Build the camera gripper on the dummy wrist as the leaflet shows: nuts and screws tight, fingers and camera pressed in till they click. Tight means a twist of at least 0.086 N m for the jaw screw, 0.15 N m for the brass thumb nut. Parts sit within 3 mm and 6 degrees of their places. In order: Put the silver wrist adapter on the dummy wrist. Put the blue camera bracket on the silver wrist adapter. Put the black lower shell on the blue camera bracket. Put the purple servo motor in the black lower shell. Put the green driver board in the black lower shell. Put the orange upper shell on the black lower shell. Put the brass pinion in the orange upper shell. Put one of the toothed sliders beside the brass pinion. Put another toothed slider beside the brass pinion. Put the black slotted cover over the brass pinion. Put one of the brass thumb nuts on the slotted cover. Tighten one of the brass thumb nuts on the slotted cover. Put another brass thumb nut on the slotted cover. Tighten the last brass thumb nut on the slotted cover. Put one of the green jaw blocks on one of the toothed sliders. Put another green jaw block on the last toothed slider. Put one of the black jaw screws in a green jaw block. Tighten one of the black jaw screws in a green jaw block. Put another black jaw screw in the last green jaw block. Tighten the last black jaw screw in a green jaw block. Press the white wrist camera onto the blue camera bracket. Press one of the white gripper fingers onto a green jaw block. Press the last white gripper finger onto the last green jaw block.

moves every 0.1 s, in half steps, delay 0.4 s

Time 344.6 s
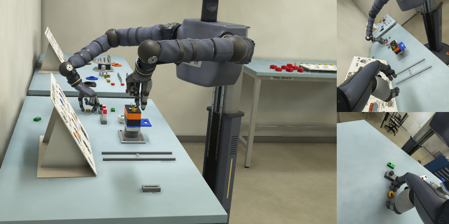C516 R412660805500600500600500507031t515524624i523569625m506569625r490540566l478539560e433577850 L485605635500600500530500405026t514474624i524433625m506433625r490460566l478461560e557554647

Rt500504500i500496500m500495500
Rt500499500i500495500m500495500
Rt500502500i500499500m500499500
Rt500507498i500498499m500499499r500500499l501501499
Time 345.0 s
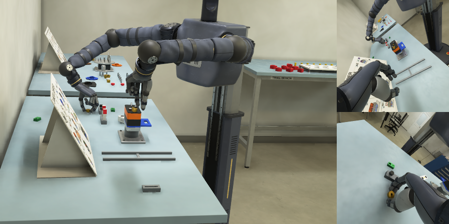C516 R412660804500600500600500507019t515529624i523564625m506563625r490540566l478539560e433577850 L485605635500600500530500405026t514474624i524433625m506433625r490460566l478461560e557554647

Rt501513497i499498499m500498498r500500497l501500497
Rt501513496i499496498m500496497
Ri499494499m500494498r500500497l501500497
Ri499493498r500500497l501500497
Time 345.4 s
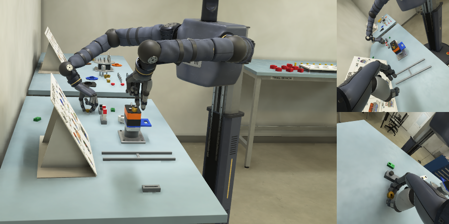C516 R412660804500600500600500507017t515529625i524562626m506561626r490540566l478539560e433577850 L485605635500600500530500405026t514474624i524433625m506433625r490460566l478461560e557554647

Rt501510497
Rr500500497l500500498
Ri499494498r500501497l500500498
hold
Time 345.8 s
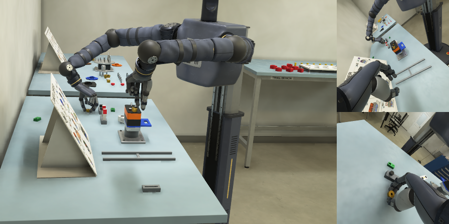C516 R412660804500600500600500507015t515532624i524563626m507562625r490540563l479539556e433577850 L485605635500600500530500405026t514474624i524433625m506433625r490460566l478461560e557554647

Rr500501498l500501498
hold
R500498500r500501498
R500486500
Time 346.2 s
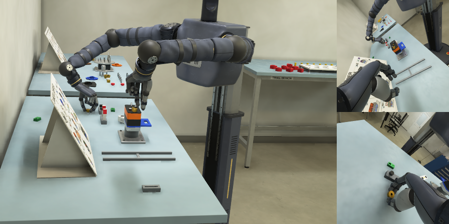C516 R412660804500600500600500507015t515532624i524562625m507561625r490540559l479539554e433577850 L485605635500600500530500405026t514474624i524433625m506433625r490460566l478461560e557554647

R502470499l500501499
R506446493500496500500r499501499
R514430481500490500500e502474510
R536430452500476500500e491474489
R558442423500460500500
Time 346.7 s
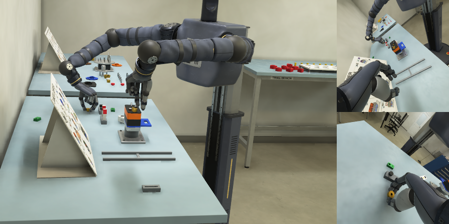C516 R412658804500600500600500507015t515532624i524562625m507561625r490542557l479540552e433577850 L485605635500600500530500405026t514474624i524433625m506433625r490460566l478461560e557554647

R571454407502450499500
R575462400502448499500 L501500497
R574466399500448500500e470498409
R577468400499448498500e473494401
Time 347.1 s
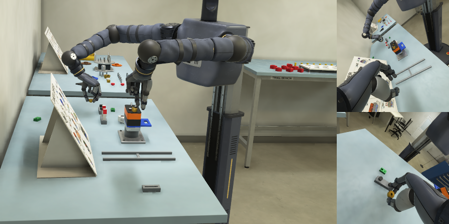C516 R417645798500600500598500520015t515532624i524562625m507561625r490542556l478541551e433572851 L485604636500600500530500405026t514474624i524433625m506433625r490460566l478461560e557554647

R577468400499448498500e478496388
R577466400499448498500e485484378
R576464398500446500500e494456363
R577466400500446500500e508446357 Le500502500
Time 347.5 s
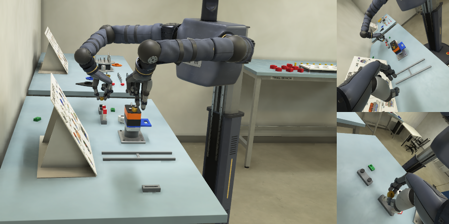C516 R433636776499600500583500555015t515532624i524562625m507561625r490542556l478541551e427571836 L485604635500600500530500405026t514474624i524433625m506433625r490460566l478461560e557554646

R577466400500448500500e524442357
R576466402499448498500e537450362
R570470409499452498500e549448375
R560476422500460500500e551460395
